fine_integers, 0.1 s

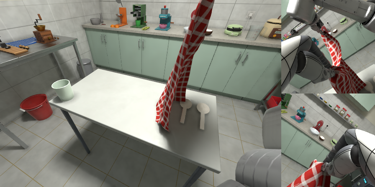R 611 -535 622, 27 -26 -93, 66 -65 37, 0, tips 17 41 134, 18 56 136, 7 48 68, -11 47 60. L 375 -301 621, 21 -21 -95, -67 68 -30, 0, tips 17 -43 134, 18 -57 136, 7 -49 68, -11 -47 60. Head -21 39. Camera 135 -35 534, 72 -28 -63, -36 -93 0
61070,-53466,62155,25669,10723,2073,0,1697,4112,13432,1789,5573,13562,684,4836,6778,-1081,4675,6013,37541,-30078,62062,-11423,27673,-4211,0,1730,-4319,13438,1803,-5699,13589,717,-4873,6757,-1085,-4696,6026,-3720,6812

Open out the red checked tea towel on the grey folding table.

59597,-54643,66781,25380,10470,2201,54,2278,8415,10973,2797,1263,10758,682,4838,6769,-1159,4596,6090,35953,-31237,66746,-11371,27513,-4658,0,2304,-8579,10925,2701,-1382,10803,717,-4794,6817,-1083,-4699,6019,-3719,6808
